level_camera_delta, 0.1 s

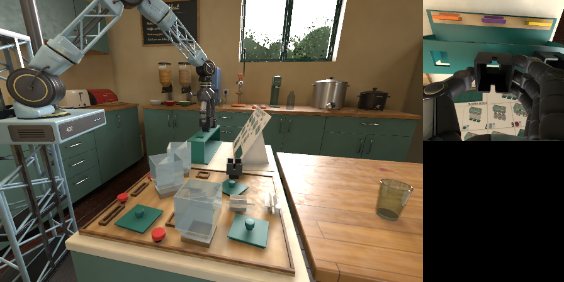R -30 192 1114, 1 100 2, 23 -2 97, 60, tips 0 -42 175, 30 41 178, 0 41 178, -30 41 178. Base. Camera 394, 0 28 96, 100 -1 0

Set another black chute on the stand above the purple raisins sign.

R500504499500500501485t500527493i500484497m500484497r500484497 B500500500
